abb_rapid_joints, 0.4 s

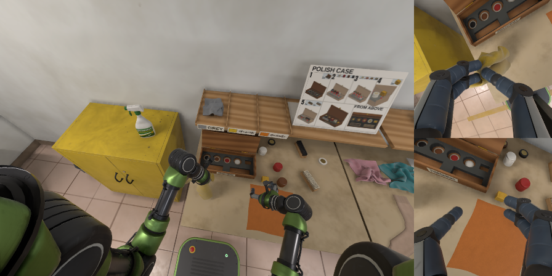R joints 19 -22 116 44 -88 30, 432 -218 997, 69 6 -73, 35 -90 25, 66, tips 0 -42 145, 12 41 147, -12 41 147. L joints -18 -9 129 30 -107 77, 422 78 1098, 45 2 -89, -52 -81 -28, 0, tips 0 6 143, 12 -10 145, -12 -10 145. Torso joints 814. Base. Camera 105 10 1811, 59 9 -80, 14 -99 0
T_ROB_R: MoveAbsJ [18.8,-22.5,115.7,44.0,-87.6,30.3], vmax, fine, tool0;
T_ROB_R: g_MoveTo 65.6;
T_ROB_R: Set_thumb [0.0,-41.8,145.3];
T_ROB_R: Set_index [11.5,40.8,146.6];
T_ROB_R: Set_middle [-11.5,41.0,146.8];
T_ROB_L: MoveAbsJ [-17.9,-9.5,129.3,29.8,-106.5,76.7], vmax, fine, tool0;
T_ROB_L: g_MoveTo 0.0;
T_ROB_L: Set_thumb [0.0,6.0,143.0];
T_ROB_L: Set_index [11.5,-10.5,145.1];
T_ROB_L: Set_middle [-11.5,-9.6,145.1];
Set_torso [814.3];
Set_base [0.0,0.0,0.0];

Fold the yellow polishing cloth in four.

T_ROB_R: MoveAbsJ [12.9,-25.8,118.8,51.2,-79.8,31.4], vmax, fine, tool0;
T_ROB_R: g_MoveTo 65.8;
T_ROB_R: Set_thumb [0.0,-42.5,145.3];
T_ROB_R: Set_index [11.5,41.1,146.6];
T_ROB_R: Set_middle [-11.5,40.9,146.5];
T_ROB_L: MoveAbsJ [-22.0,-8.0,129.9,20.9,-107.5,64.4], vmax, fine, tool0;
T_ROB_L: Set_thumb [0.0,3.3,141.9];
T_ROB_L: Set_index [11.5,-8.6,144.5];
T_ROB_L: Set_middle [-11.5,-7.5,144.1];
Set_base [0.0,0.1,0.0];
